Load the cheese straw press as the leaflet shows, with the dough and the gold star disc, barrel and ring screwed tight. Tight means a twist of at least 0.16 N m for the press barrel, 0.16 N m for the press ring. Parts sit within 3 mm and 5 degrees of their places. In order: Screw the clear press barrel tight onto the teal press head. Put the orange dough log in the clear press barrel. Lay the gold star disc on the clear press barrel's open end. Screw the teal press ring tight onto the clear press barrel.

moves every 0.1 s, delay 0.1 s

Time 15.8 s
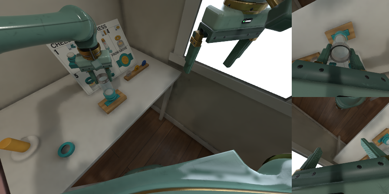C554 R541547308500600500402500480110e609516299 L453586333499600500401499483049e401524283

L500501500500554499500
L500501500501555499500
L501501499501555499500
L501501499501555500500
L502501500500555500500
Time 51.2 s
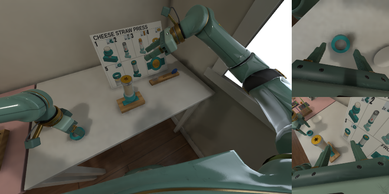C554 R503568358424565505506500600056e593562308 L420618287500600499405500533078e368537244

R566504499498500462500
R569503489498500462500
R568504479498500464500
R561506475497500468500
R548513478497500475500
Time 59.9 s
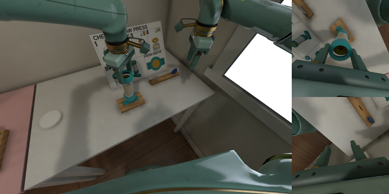C554 R549575349500600500507500600056e605532305 L479578331502600509461509408058e422505286

L499497497512500494500
L500499498508500496500
L500502499
L500503501
L501502502
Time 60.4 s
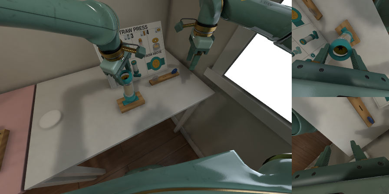C554 R549575349500600500507500600056e605532305 L478578331508597523462524411058e414503283

L502502502
L501502501499500501500
L501503501495500502500
L501503501492500503500
L501503501490500504500
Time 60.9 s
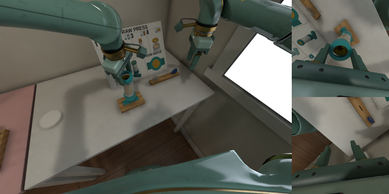C554 R549575349501600500507500600056e605532305 L479579331506598518462519410058e416504284

L500502500490500504500
L501502500490500504500
L500502500491500504500
L500502500
L500502499498500501500
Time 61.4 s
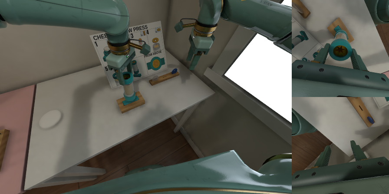C554 R549575349501600500507500600056e605532305 L479581332499600501461500408058e424507287

hold
hold
hold
L500501499500522500500
L500501499500545500500
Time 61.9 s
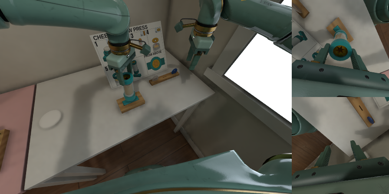C554 R549575349500600500507500600056e605532305 L479581331499600500459500409058e424507288

L500502499500555500500
L500502499500555500500
L500502499500555500500
L500502500500555500500
L500502500500556501500
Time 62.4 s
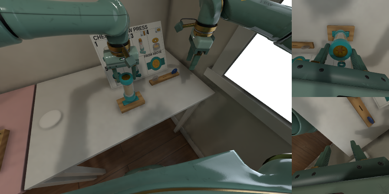C554 R549575349500600500507500600056e605532305 L479581331500600501404500473058e420517290

L500502500500556501500
L500502500500556500500
L500502500500556500500
L500502499501556500500
L500502499501555500500
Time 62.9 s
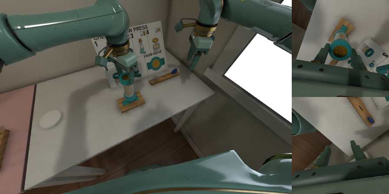C554 R549575349500600500507500600056e605532305 L479581331501600501433500574058e417527291

L500502499500555500500
L500502500500556500500
L500502500501556500500e502523501
L500501499501556500500
L500501500501556500500
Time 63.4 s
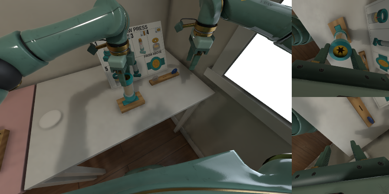C554 R549575349500600500507500600056e605532305 L479581331502600500525500597058e418537292

L499501500501555500500
L499501501501555500500e507522500
L499501501501555500500
L500501501501556500500
L500501500500556499500e503507500
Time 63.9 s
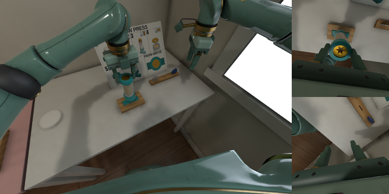C554 R549575349500600500507500600056e605532305 L478582331500600499595500532058e421546292

L500501500500555499500e501502500
L500501500500556499500e500501500
L500501499500556499500e499500500
L500501499500555500500e499500500
L500501499500555500500e500501500
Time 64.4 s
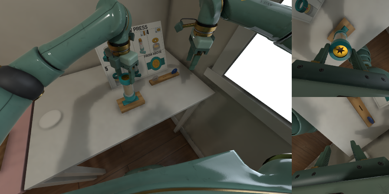C554 R549575349500600500507500600056e605532305 L478581331499600499578500437058e422547292

L500501499500555500500e501505499
L500501499500555500500e502506499
L500501499500556500500
L500501499499556500500
L501501500499552500514
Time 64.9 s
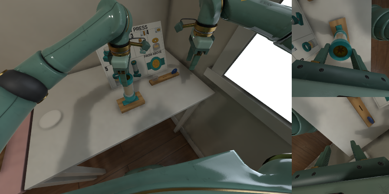C554 R549575349500600500507500600056e605532305 L478582331499600500490500401058e423550292

L501500499499535500511
L500500499500512500500e505509499
L500499499500482500500
L500500499500458500500
L500499499500446500500
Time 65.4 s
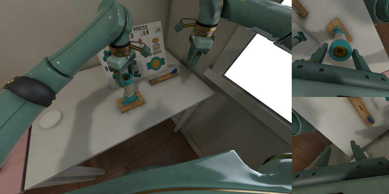C554 R549575349500600500507500600056e605532305 L479582331499600500469500405069e425555292

L500500499500444500500e492484501
L500499499500444500500
L500499500500444500500
L500499500500445500500
L500499499500444500500
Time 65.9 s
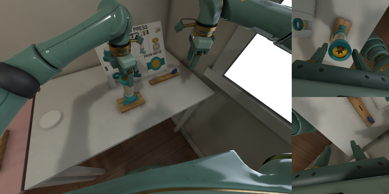C554 R549575349500600500507500600056e605532305 L479582331499600499564500423069e421545292

L499499499500444500500
L499499499501444500500e495485499
L500499500501444500500
L500499500500444500500
L500499500500444500500
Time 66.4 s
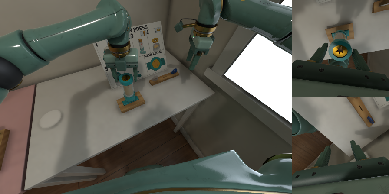C554 R549575349500600500507500600056e605532305 L479582331500600499599500514069e419536292

L500499499500444500500
L501499499500444500500
L501500500500445500500
L500500500500444500500
L500500500500444500500
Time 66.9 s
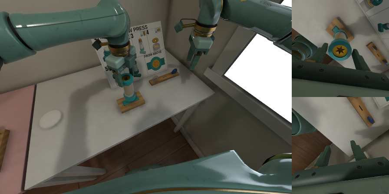C554 R549575349500600500507500600056e605532305 L479582331501600500541500591069e418526291

L500499499500443500500
L500499499500444500500
L500499500500444500500
L500499500500444500500
L500498499500445500500
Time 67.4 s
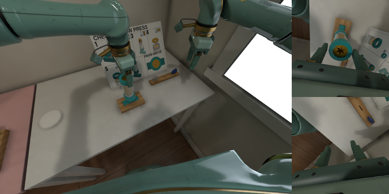C554 R549575349501600500507500600056e605532305 L479582331500600500443500582069e420516290

L499498499500445500500e510478495
L499499499500444500500
L500499500500445500500e509484495
L500499500500444500500e506491497
L500499500500444500500e501498499
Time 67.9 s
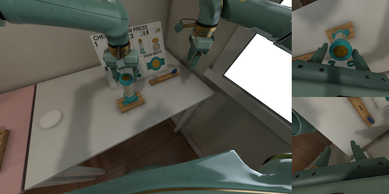C554 R549575349500600500507500600056e605532305 L479582331500600500400500496069e425506287

L500499499500444500500e501499500
L500500498500445500500e501501501
L501500499500444500500
L500500499500444500500
L500499500500445500500
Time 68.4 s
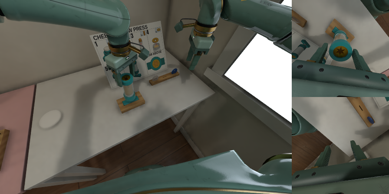C554 R549575349501600500507500600056e605532305 L479582331499600500451499413069e427504287

L500499499500447500478
L500499500501465500500
L500499500501483500500
hold
hold
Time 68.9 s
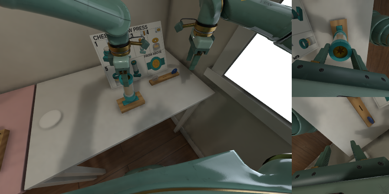C554 R549575349500600500507500600056e605532305 L479582331500600499513499401058e432498284

L500500500500523500500
L500500499500545500500
L500500499500556500500
L500500499500557500500
L500500500500557499500
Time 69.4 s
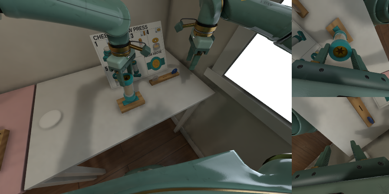C554 R549575349500600500507500600056e605532305 L479582331499600500452499412058e428502286

L500500500500555499500
L500500500500555500500
L500499500500557500500e491517504
L500499499500556499500
L500500499500555499500
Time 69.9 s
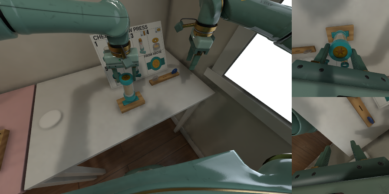C554 R549575349500600500507500600056e605532305 L479582331499600500400499494058e422513289

L501500499500556500500
L501500499500556500500
L501500499500557500500
L500500499500557499500
L500501499500556499500
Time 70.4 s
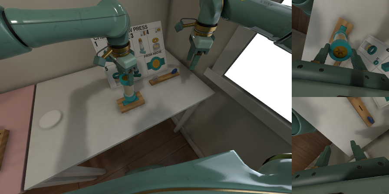C554 R549575349500600500507500600056e605532305 L479582331500600501442499582058e418523291

L501501499500556500500
L501501499500557500500
L501501499500556500500
L500501499500555500500
L500501499500556500500
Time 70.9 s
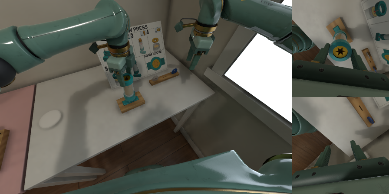C554 R549575349500600500507500600056e605532305 L478582331501600501539499592058e417533292

L501500499500556500500
L501500499500556500500
L501500499500556500500e507521501
L501500499500557500500
L500500499500556500500
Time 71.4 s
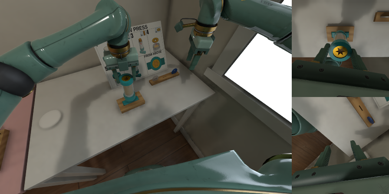C554 R549575349500600500507500600056e605532305 L479582331501600500597499525058e419543292

L500501499500556500504
L500500499500556500500e504509499
L500500499500555500500e501501500
L500500499500557500500e500499500
L500500499500556500500
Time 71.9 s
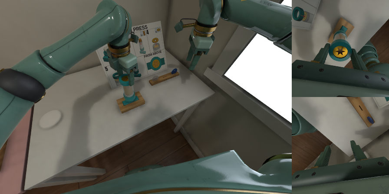C554 R549575349500600500507500600056e605532305 L479583331500600499565500424058e422549292

L500500500500551500500
L500500499500544500500
L499500499500536500500
L499500499500529500500
L499500500500518500500
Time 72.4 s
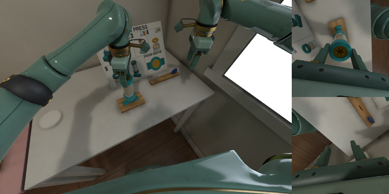C554 R549575349500600500507500600056e605532305 L479583331500600499496499400058e424553292

hold
hold
hold
L500500499501501500515
L500500499501501500511
L499500500500501500500
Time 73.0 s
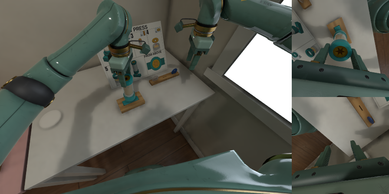C554 R549575349500600500507500600056e605532305 L479583331500600500481499402059e424555292

hold
L500499499
hold
hold
hold
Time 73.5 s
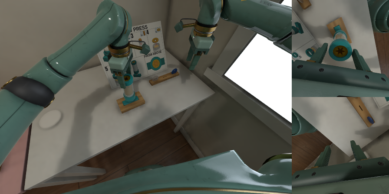C554 R549575349500600500507500600056e605532305 L478583331500600500480499402069e424555292

L500491500
L500481498500500500505
L498469489
L495464478500500500512
L490470466e472465495
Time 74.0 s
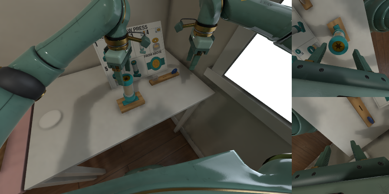C554 R549575349500600500507500600056e605532305 L478574328500600500480500402085e422548292

L487483458e468474491
L486493456
L486498460499500500514
L489499470
L493500480
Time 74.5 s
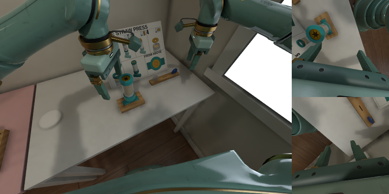C554 R549575349500600500507500600056e605532305 L472567309500600501480501402100e408537288

L497500489
L499500496
hold
hold
hold
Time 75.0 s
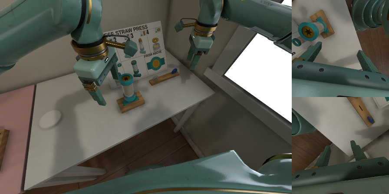C554 R549575349500600500507500600056e605532305 L470567305500600500480500402100e405536286

hold
hold
hold
hold
hold
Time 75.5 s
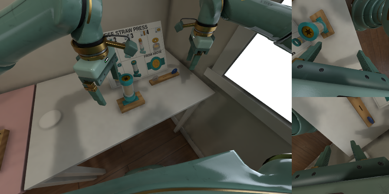C554 R549575349500600500507500600056e605532305 L470567305500600500480500402100e405536286

hold
hold
hold
hold
hold
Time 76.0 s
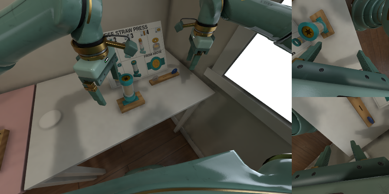C554 R549575349500600500507500600056e605532305 L470567305500600500480500402100e405536286

done
